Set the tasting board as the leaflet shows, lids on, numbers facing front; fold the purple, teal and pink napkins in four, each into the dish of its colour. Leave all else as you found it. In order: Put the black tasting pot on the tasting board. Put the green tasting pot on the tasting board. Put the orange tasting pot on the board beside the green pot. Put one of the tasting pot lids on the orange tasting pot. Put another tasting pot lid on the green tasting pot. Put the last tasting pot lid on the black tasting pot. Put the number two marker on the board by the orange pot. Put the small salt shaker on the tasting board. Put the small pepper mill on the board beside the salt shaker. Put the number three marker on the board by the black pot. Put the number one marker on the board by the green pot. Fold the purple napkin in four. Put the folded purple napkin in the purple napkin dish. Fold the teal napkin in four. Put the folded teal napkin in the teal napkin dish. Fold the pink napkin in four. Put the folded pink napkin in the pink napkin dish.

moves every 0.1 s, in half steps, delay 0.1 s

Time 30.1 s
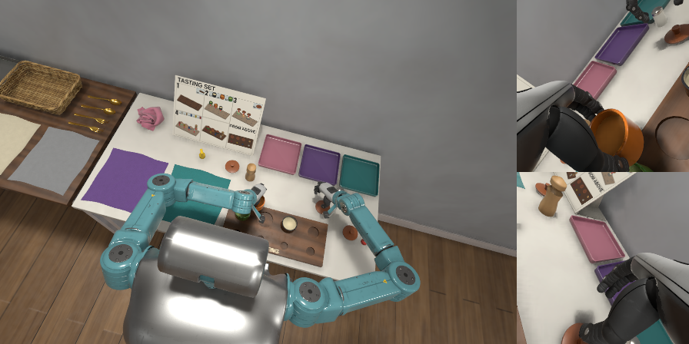C563 R592777358499600500470500595051t516516624i521580625m504582625e621711269 L524775350500600500449500414060t515491624i521415625m504416625e437733341

R548524505t500499500i500499500m500500501 L553528454500510500500
R535534504m500498500 L533544471500508500500
R517540503500502500500i500502500 L515556486
R504542500 L505556496
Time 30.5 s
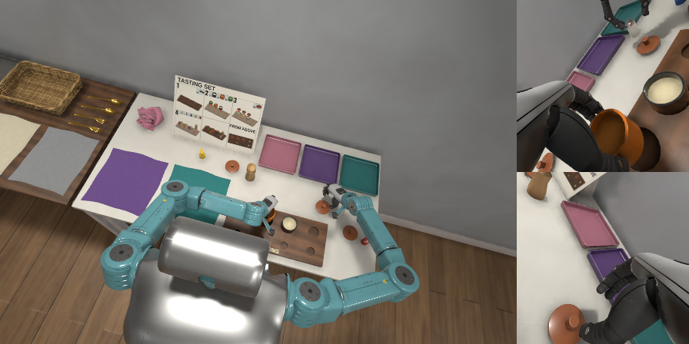C563 R602782360500600500472500596049t515515625i521578625m504580626e620713269 L534782342499600500444499417060t515491624i521415625m504417625e447736337

R500532500 L500544500e498514492
R500520500 L499526502e498506496
R500510500 L499512502e498502499
hold
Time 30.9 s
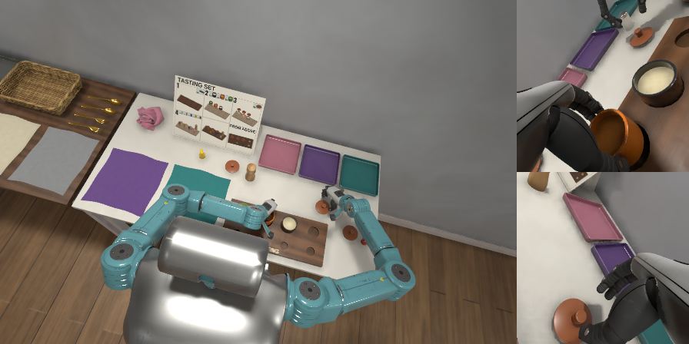C563 R602788360500600500473500596050t515514625i521579625m504580625e620715270 L534790342500600500443499418060t515491624i521415625m504417625e447739335

hold
L500498500
hold
R500502500t500501500m500499500 L500500500
R500508500 L500504500
R500518500t500502500i500499500 L500508500t501482498i500512499
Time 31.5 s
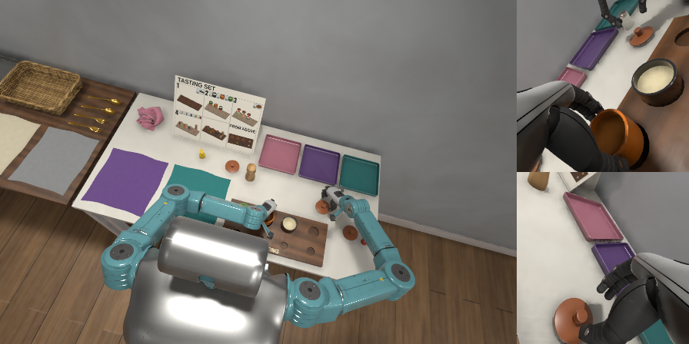C563 R602789360500600500473500596050t515515625i521579625m504579625e620715270 L534790342500600500443500418060t515491624i521415625m504417625e447740335

R500528500t500506500i500496500m500498500 L501514498
R498536499t500501500i500499500m500499500 L501516498i500512500
R498538499t500505500i500497500m500498500 L501518498m501506500
R497532501t500501500i500498500m500498500 L500514500
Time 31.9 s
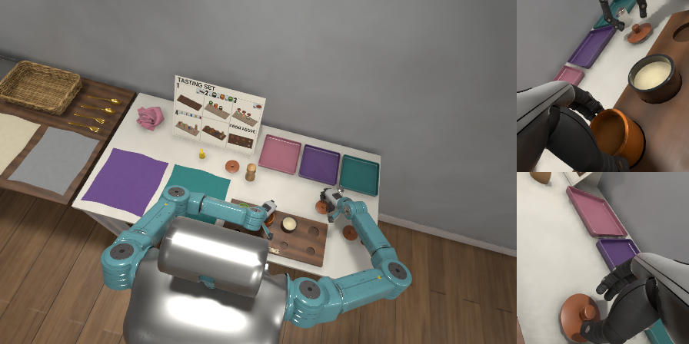C563 R602795360500600500473500596045t515518625i521577625m504578625e619717271 L534793342500600500443500418060t515491624i521415625m504417625e447741334

R500522500t500503500m500499500 L500510500
R500512500t500508498i500495499m500497499 L500506500
Rt499500500i500499500m500498500
hold
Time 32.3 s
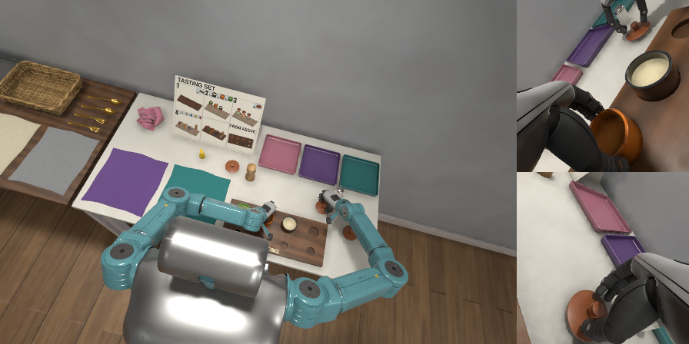C563 R602799360500600500473500596036t516523624i521573625m504575625e618720273 L534795342500600500443500418060t515491624i521415626m504416626e447742333

L500502500500500500500
Rt500504500i500496500m500496500 L500504500t501491500i499506500m500503500
Rm500495500 Lt500499500i500499500m500499500
Ri500495500 Lt500501500
Rt500504500i500496500m500495500 Lt500501500i500498500m500498500
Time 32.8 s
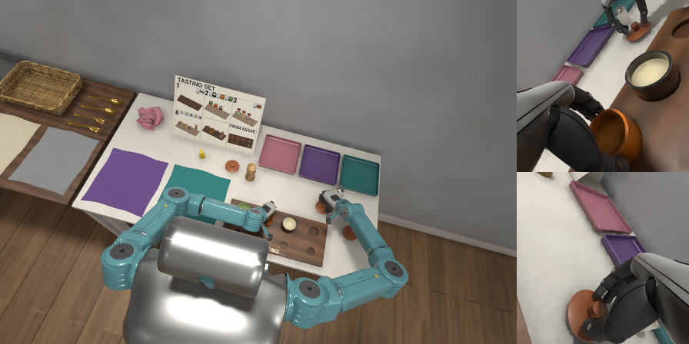C563 R602799359500600500473500596033t515523624i521571625m504571625e618720273 L534795342500600500444500417062t515492624i521415626m504416626e447742333

Rt500504500i500496500m500495500 Lt500502500i500498500m500498500
Rt500504500i500495500 L500500500t500502500i500497500m500497500
Rt500504500i500495500m500495500 Lt500508500i500492500m500491500
Rt500504500i500495500m500495500 Lt500510500i500490500m500489500
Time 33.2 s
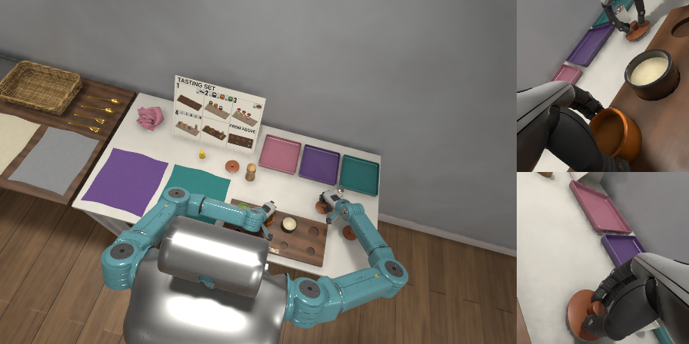C563 R602799360500600500473500596023t515528624i521566625m504566625e618720273 L534796342500600500443500418067t515494624i521412626m504414626e447742333

Rt500504500i500495500m500495500 Li500493500
Rt500504500i500495500m500495500
Rt500499500i500495500m500495500
Rt500501500i500499500m500499500
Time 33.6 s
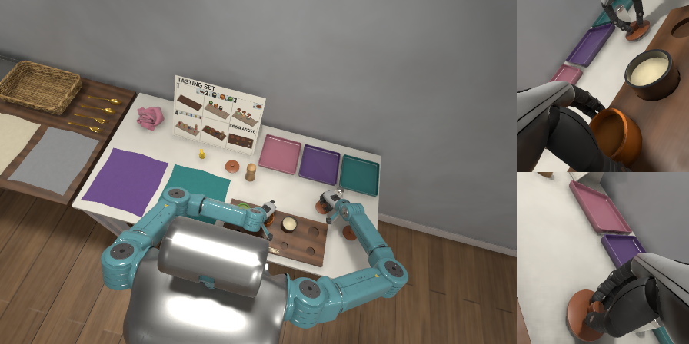C563 R602799360500600500473500596015t515531625i521561626m504561625e618720273 L534796342500600500443500418086t515504624i521403626m504403626e447742333

R500502500t500508498i500496498m500499499
Rt501515495i499494497m500498498
Rt501518494i499491496m500496498
Rt502516495
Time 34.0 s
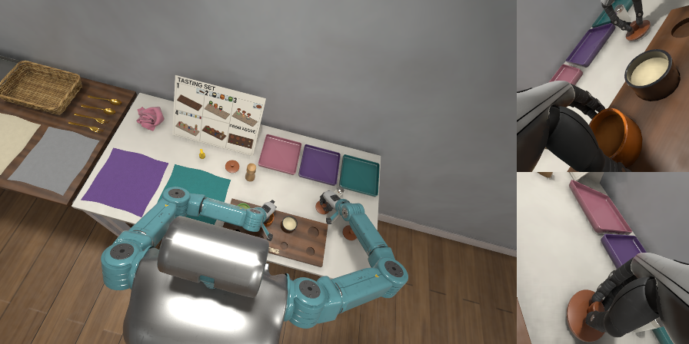C563 R602799360500600500473500596012t515533624i521560625m504560625e618720273 L534796342500600500443500418087t515504624i521403626m504403626e447742333

Ri500490497m500495498
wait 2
R500492500 L500492500
R500482500 L500480500
R500462500 L500462500
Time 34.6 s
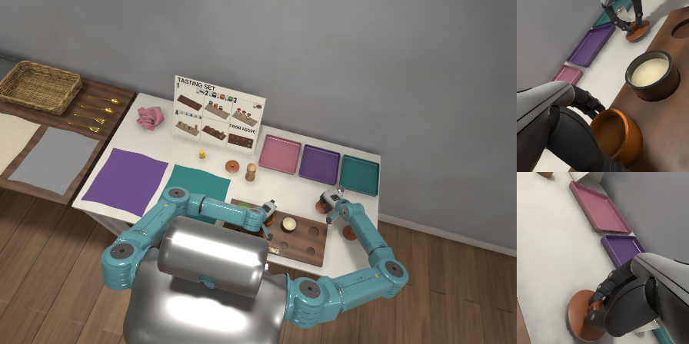C563 R602798360500600500473500596011t515534624i522559625m504559625e618720273 L534794342500600500443500418087t515504624i521403626m504403626e447742333

R500446500e510470492 L499444502e503474515
R497426501 L498426503e503464523
R488418497 L494414510t500497500i500502500m500502500e500460523
R464428490498496499500 L479424532t500496501i500501500m500501500e483462525
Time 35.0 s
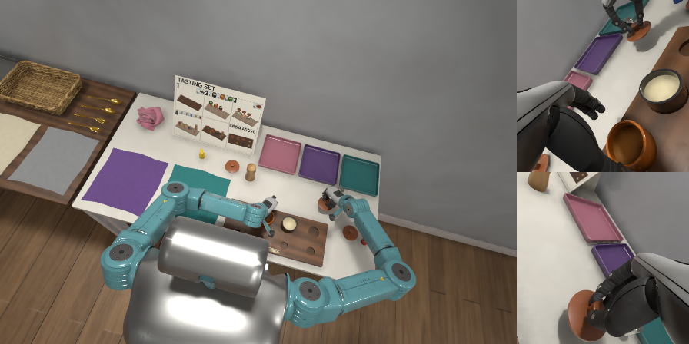C563 R601786359500600501473499596011t515534624i522559625m504559625e620714270 L534782342500600500443500417087t515504624i521403626m504403626e447737337

R439444485500494500500 L465440556t500491501i500504501m500502500
R421468481499494502500 L453468575t500497500i500503500m500504500
R414488477499494502500 L448488583t500497500i500502500m500501500
R409498477500494500500 L448498588t500502499i500499499m500501499
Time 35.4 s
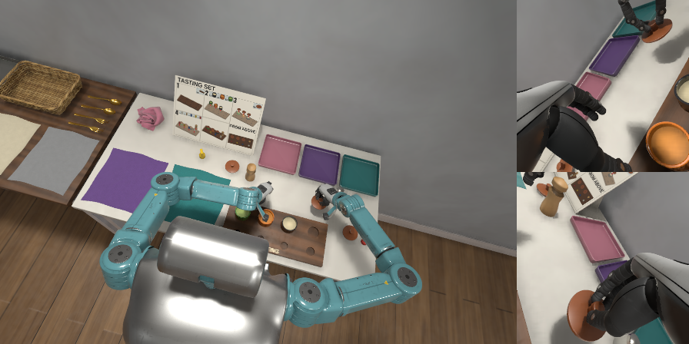C563 R588776356500600500470500595011t515534624i522559625m504559625e621710268 L526771355500600500443500418076t515498625i521407626m504406626e440730342

R408500476500494500500 L446500587t500497500i500503500m500505500
R408500476499492502500 L446500587m500505500
R407500477499492502500 L446500587t500496500i500504500m500505500e455482509
R409500477500492500500 L446500587t500496500i500503500m500505500e461480507
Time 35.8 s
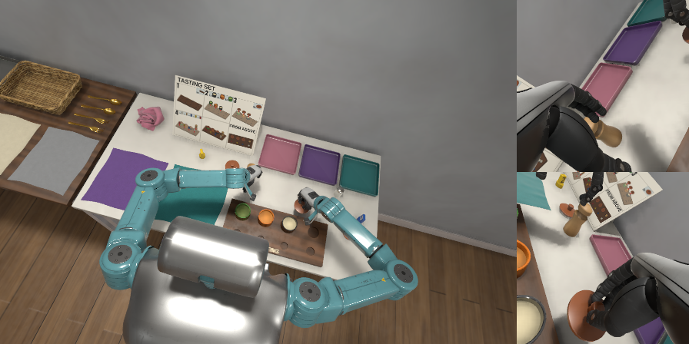C563 R569776351500600500465500594011t515534624i522559625m504559625e620713270 L515771373500600500443500418071t515496625i521409626m504410626e429728344

R408500476500492500500 L446500587i500505500m500505500e465484505
R408500476499494502500 L446498587t500496500m500505500e473486503
R408500476499494502500 L447500585i500506500m500505500e479486504
R409502477500492500500 L448506583t500496500m500505500
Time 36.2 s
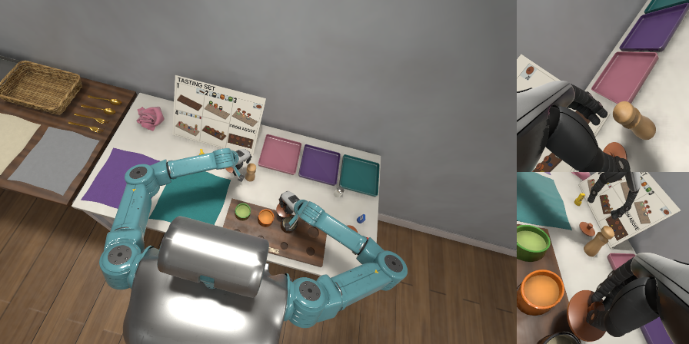C563 R549776345500600500461500592011t515534624i522559625m504559625e617718277 L503771391500600500443500418062t515492625i521414626m504416625e421724345

R415506478500492500500 L452516576t500496500
R441512486e474522536 L466534557t500496500i500504500
R470520492 L482556534t500499500i500501500
R490524497 L495566516t500495499i500504499m500503499
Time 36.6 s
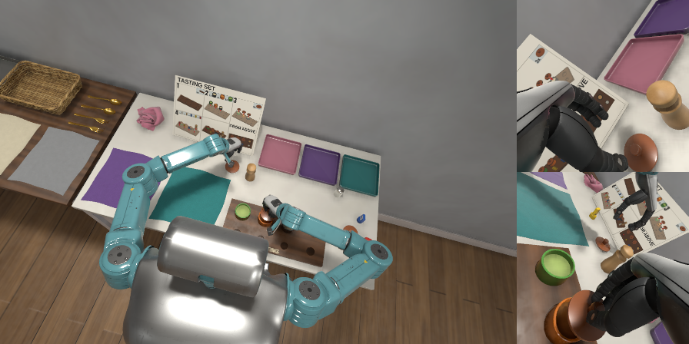C563 R534778342500600500457500590011t515534624i522559625m504559625e611724286 L495776405500600500443500418053t515488625i521419626m504420626e420723345

R498524499 L500562507t500499500i500501500m500501500
R500516500 L501544503t500497500i500503500m500501500
R500510500i498490496 L499528502t500501500i500499500m500499500
L500514500
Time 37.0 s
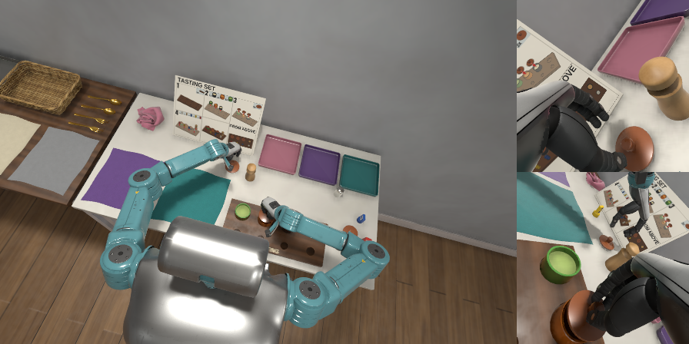C563 R534782341500600500457500590011t515534624i522559625m504559625e610726287 L494787407500600500443500418049t515485624i521421626m504421625e423729343

Li500499500
hold
hold
hold
R500504500 L500506500t500499500
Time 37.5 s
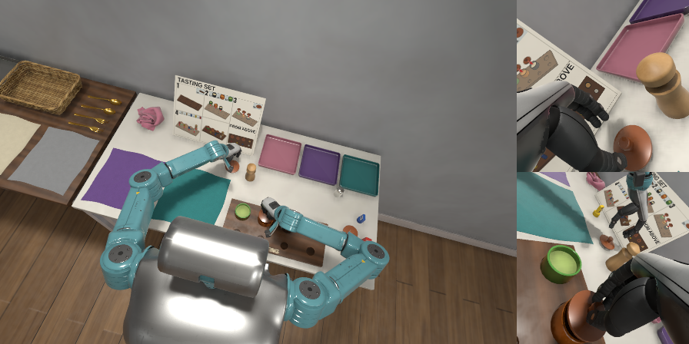C563 R534782341500600500457500590011t515534624i521559625m503559625e610727287 L494789407500600500443500418051t515486624i521420625m504421625e424729343

R500508500 L500516500t500495500i500503500m500501500
R500510500 L500526500t500498500i500502500m500502500
R500512500 L500530500t500496500i500503500m500501500
R500514500 L501532498t500492499i500506499m500503500
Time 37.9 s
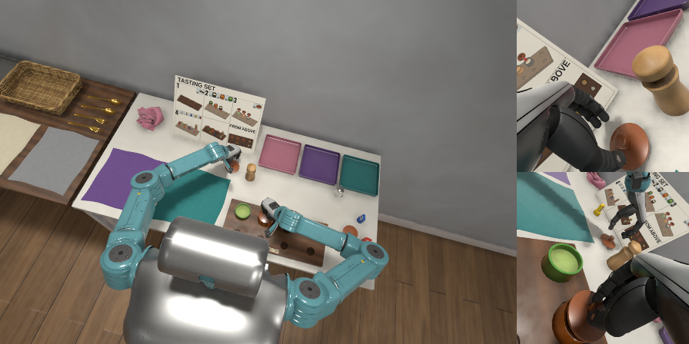C563 R534784341500600500457500590011t515534624i521559625m503559625e610727286 L494792407500600500443500418047t515483624i521422626m504422625e424731342

R500514500 L500532500t500498500i500503500m500504500
R502512501 L500526500t500497500i500503500m500502500
R500510500 L501520498t500502500i500499500m500501500
L501512498t500501500m500501500
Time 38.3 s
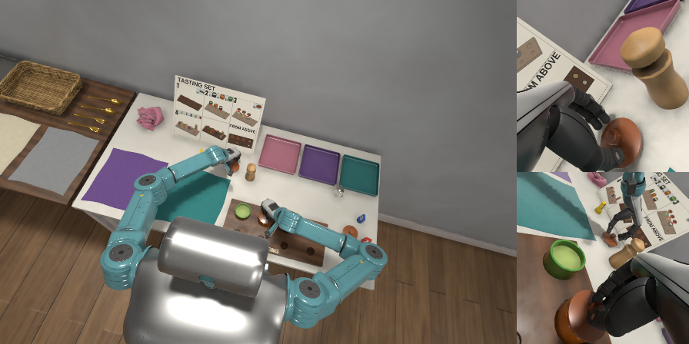C563 R534787342500600500457500590011t515534624i521559625m503559625e609729286 L494798407500600500443500418039t515479624i521426625m504425625e427733341

hold
L499500502
Rt500514496m501494498 Lt500498500i500502500m500502500
Lt500496500i500504500m500504500
Lm500504500
Lt500497500i500504500m500504500
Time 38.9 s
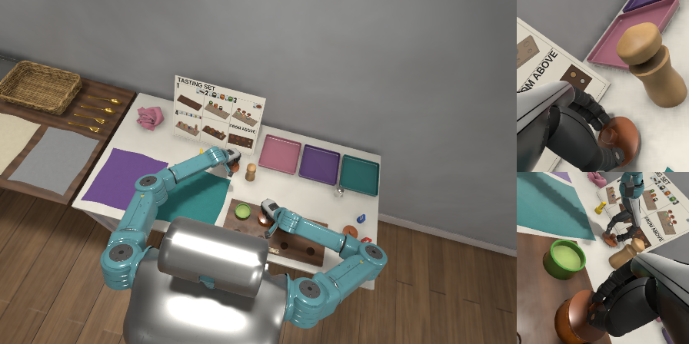C563 R534787342500600500457499590011t515533624i521559625m504559625e609729286 L495799407500600500443500418037t515479624i521427625m504427625e427734341

Lt500497500i500504500m500504500
Lt500497500m500504500
Lt500497500i500504500m500504500
Lt500497500i500504500m500504500
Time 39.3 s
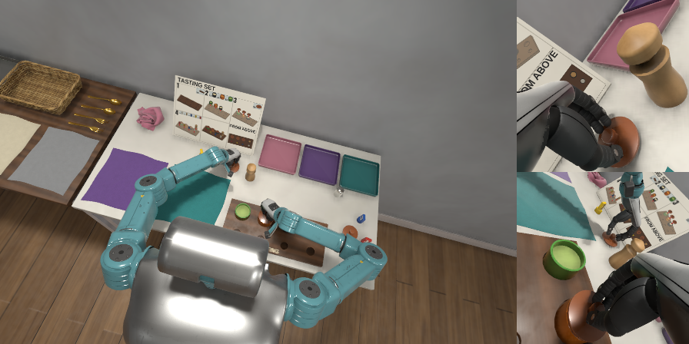C563 R534787342500600500457500590011t515533624i521559625m504559625e609729286 L495799407500600500443500418028t516475624i521432625m504432625e427734341

Lt499497500i500504500m500504500
Lt499497500i500504500m500504500
Lt500496500i500504500m500504500
Lt500496500i500504500m500504500
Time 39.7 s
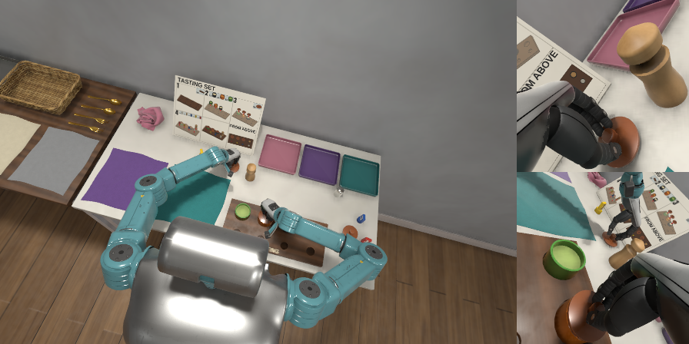C563 R534787342500600500457500590011t515533624i521559625m504559625e609729286 L495799407500600500443500418020t515472624i521436625m504437625e427734341

Lt500496500i500504500m500504500
Lt500496500i500499500m500504500
Lt500501500i500499500m500502500
Lt500495498i500504498m500501499
Lt501489497i500508498m500503498
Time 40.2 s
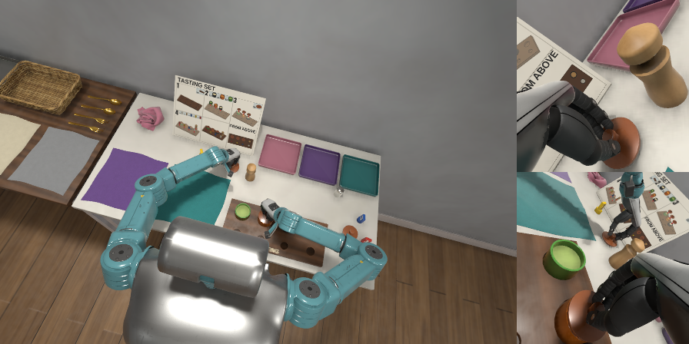C563 R534787342500600500457500590011t515533624i521559625m504559625e609729286 L495799407500600500443500418015t515469625i521438625m504441626e427734341

Lt501491498i500506499m500502499
Lt501491498i499506499
Lt501490497m500503499
R501502498 Lt501489497i499508498m500504499
hold
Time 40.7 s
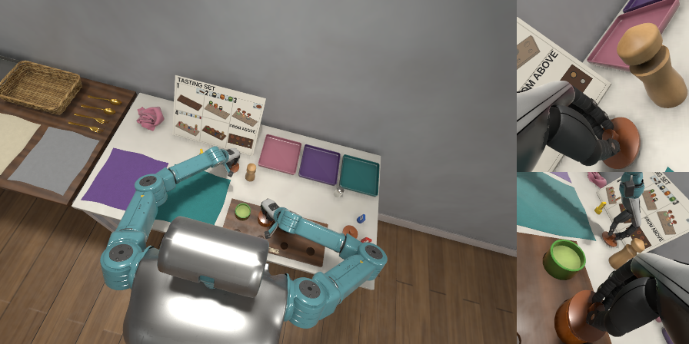C563 R534787342500600500457500590011t515533624i521559625m504559625e609729286 L495799407500600500443500418012t515468624i521440625m504441625e427734341

Rt500508498i500496499m500497499 Li500508497m500504498
R500500500t500499500i500499500m500499500 Lt501488496
Ri500501500m500501500
Rt500498500i500501500m500502500 Lt501487496i499508497
R500502500t500498500i500502500m500503500
Rt500498500i500503500m500503500 Li499509497
Rt500492500i500510500m500509500 Lt501487496
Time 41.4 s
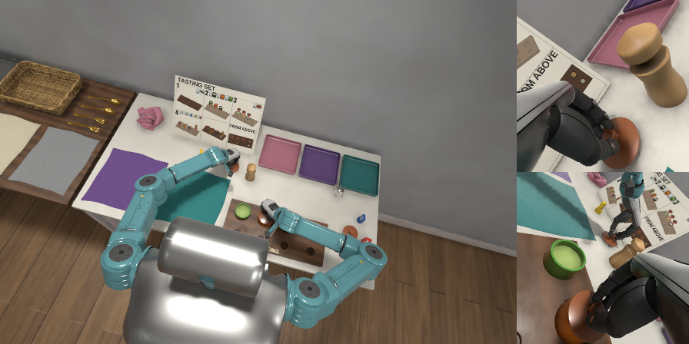C563 R534787341500600500457500590016t515530625i521561625m504561625e609729286 L495799407500600500443500418011t515467624i521440625m504442625e427734341

Rt500488500i500514500m500513500 Lt501486496
Rt500490500
Li499510497m501504499
hold
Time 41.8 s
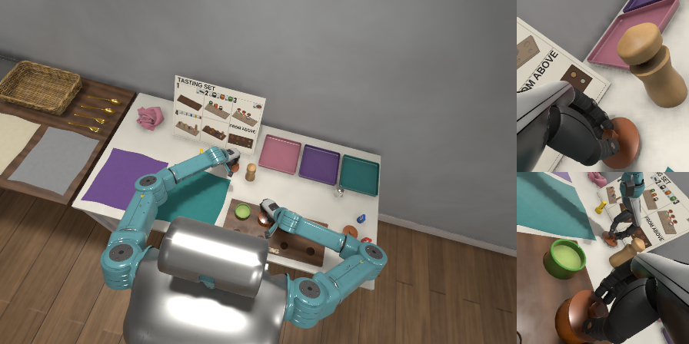C563 R534787341500600500457500590038t515520625i521573625m503573625e609729286 L495799407500600500443500418011t515467624i521440625m504442625e427734341

Rm501501500 Lt501485495
hold
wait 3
R500494500 L500492500
R500488500 L501482498
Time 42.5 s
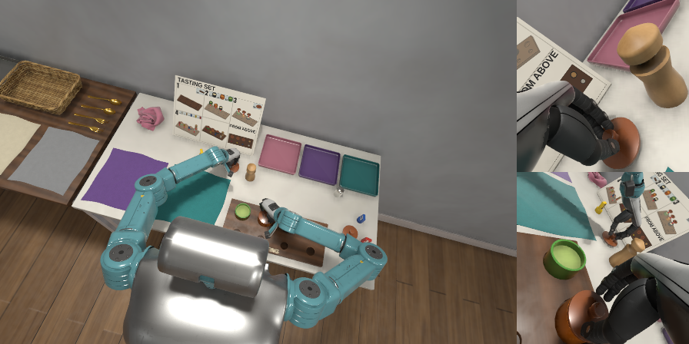C563 R534787341500600500457500590042t515518625i521575625m504576625e609729286 L495799407500600500443500418011t515467624i521440625m504442625e427734341

R500476500 L501462498
R503466499 L500444496e478472513
R513456498 L502428485
R528452496 L503422472
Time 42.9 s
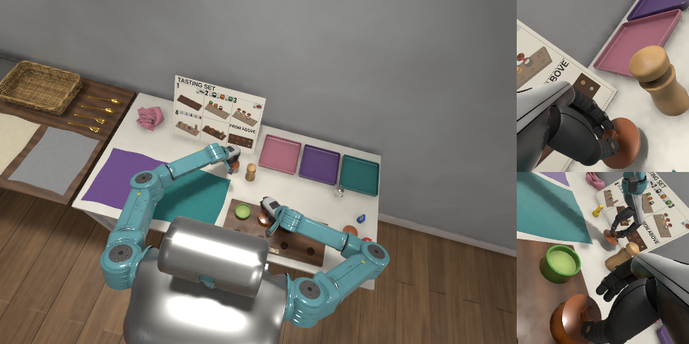C563 R534781341499600500457500590042t515518625i521575625m504576625e610727286 L495790406500600500444500417011t515467624i521440625m504442625e424731342

R558464492500502500500 L508440458
R585484490500506500500t500499500i500501500m500501500 L511466451
R599496489500506500500 L514484445
R602500488500506500500 L516490442
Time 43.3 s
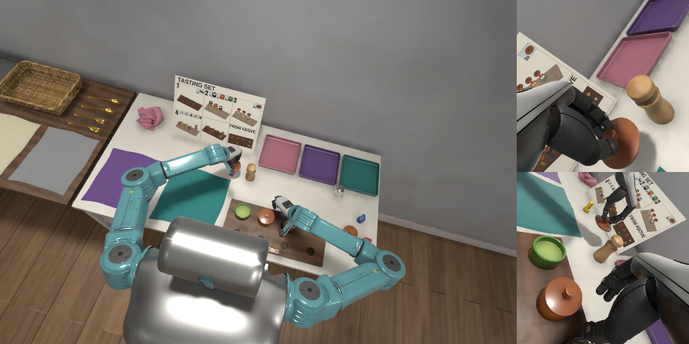C563 R548775340500600500459500591043t515518625i521576625m504576625e616719278 L496779397500600501443500418011t515467624i521440625m504442625e418727343

R602502488i500501500 L515494439
R602502488498506499500t500499500m500501500 L515496439
R602502488498506499500 L515496439e497504498
R600502487500506500500t500499500i500501500 L515496439e498502499
